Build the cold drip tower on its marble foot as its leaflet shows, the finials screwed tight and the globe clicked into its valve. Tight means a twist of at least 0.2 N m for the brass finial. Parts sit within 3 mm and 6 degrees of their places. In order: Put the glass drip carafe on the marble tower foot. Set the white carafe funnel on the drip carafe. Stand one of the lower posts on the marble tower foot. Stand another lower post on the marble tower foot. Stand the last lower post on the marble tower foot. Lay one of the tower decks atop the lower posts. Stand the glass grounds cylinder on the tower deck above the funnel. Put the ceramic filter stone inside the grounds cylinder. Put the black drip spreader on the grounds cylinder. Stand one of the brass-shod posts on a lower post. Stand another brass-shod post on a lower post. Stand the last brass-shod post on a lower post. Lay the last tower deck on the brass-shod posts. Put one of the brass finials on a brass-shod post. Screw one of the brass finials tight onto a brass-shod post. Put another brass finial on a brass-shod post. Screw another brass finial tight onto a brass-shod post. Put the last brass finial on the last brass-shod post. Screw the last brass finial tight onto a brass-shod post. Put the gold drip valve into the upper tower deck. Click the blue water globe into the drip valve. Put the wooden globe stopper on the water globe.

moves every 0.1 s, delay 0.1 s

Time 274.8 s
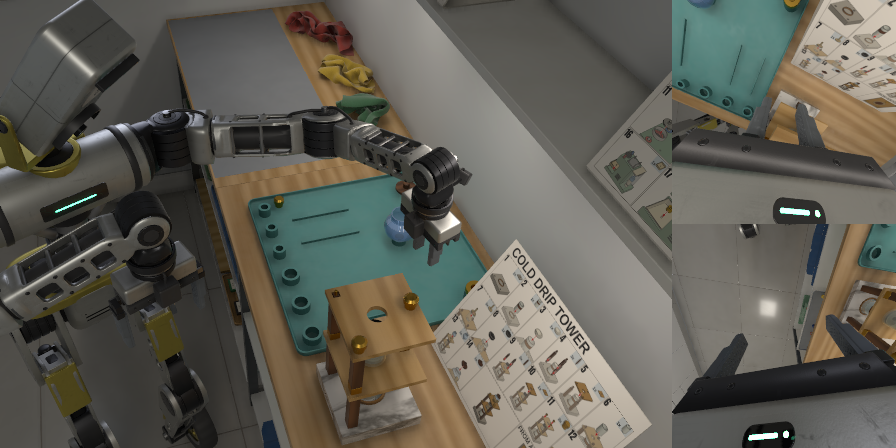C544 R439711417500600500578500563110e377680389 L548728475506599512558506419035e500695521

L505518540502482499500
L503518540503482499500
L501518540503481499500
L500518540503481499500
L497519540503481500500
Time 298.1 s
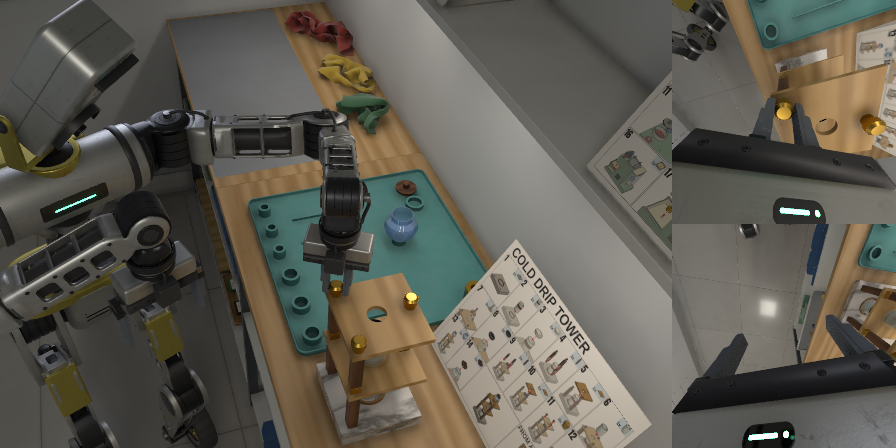C544 R439711417500600500578500563110e377680389 L505729451499600500592500461025e500696520

L501504500501556500500e500502499
L500504501500556500500e500502501
L500504501500556500500e500501502
L501504500500557500500
L501504500500557500500
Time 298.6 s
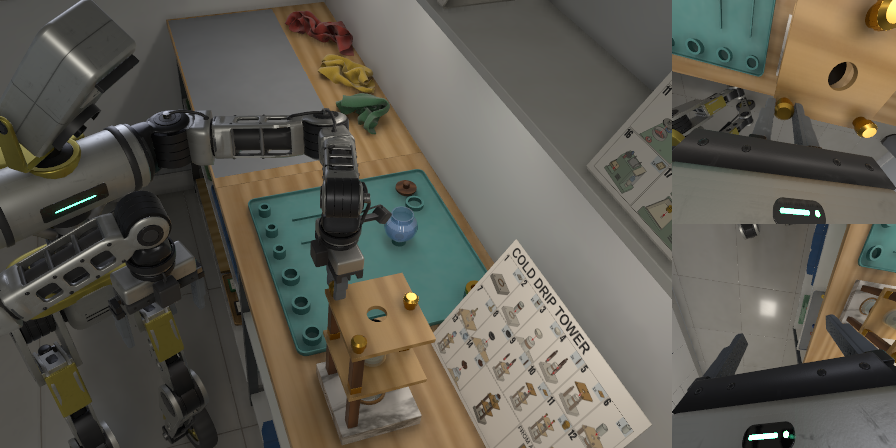C544 R439711417500600500578500563110e377681389 L505730451500600500502500400025e500696519

L500504500500556500500
L500504500500556500500
L501504500500556500500
L501504500500555500500e500499501
L500504500500538500500
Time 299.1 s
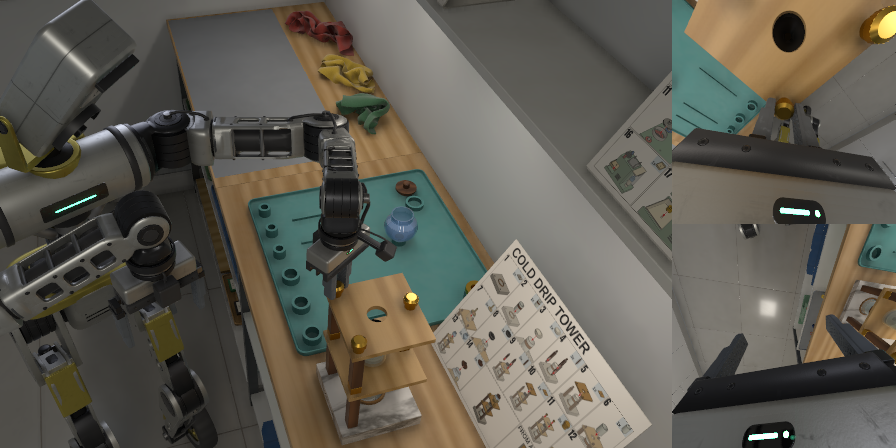C544 R439711417500600500578500563110e377681389 L506730451500600500421500439025e500697519

L500504500500516500500
hold
hold
L500500500
hold
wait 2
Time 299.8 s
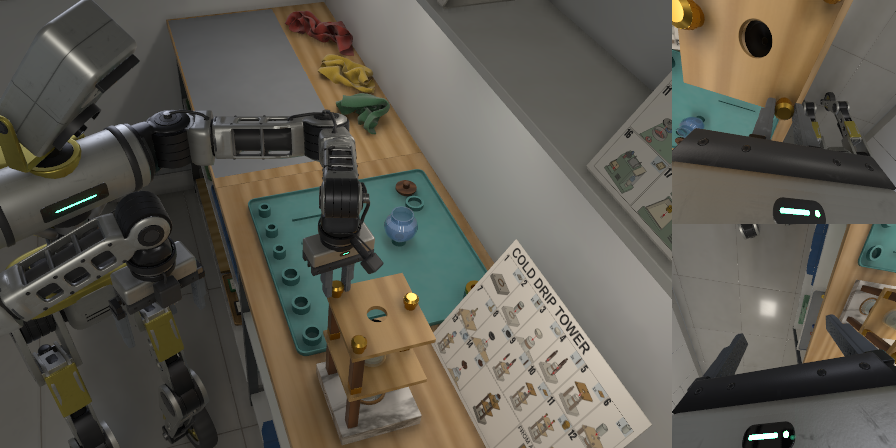C544 R439711417500600500578500563110e377681389 L505730451500600500409501459025e500697519

L500500500500500500515
L500500500500500500509
hold
hold
hold
L500502500500486500500
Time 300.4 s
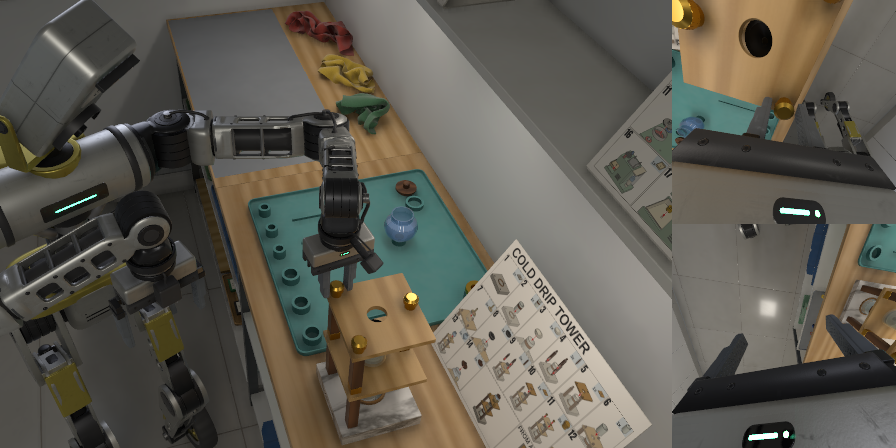C544 R439711417500600500578500563110e377681389 L505730451500600500409501459034e500697519

L500503500500463500500
L500503500500449500500
L500501500500445500500
L500500500500444500500e500498499
L500500500500444500500
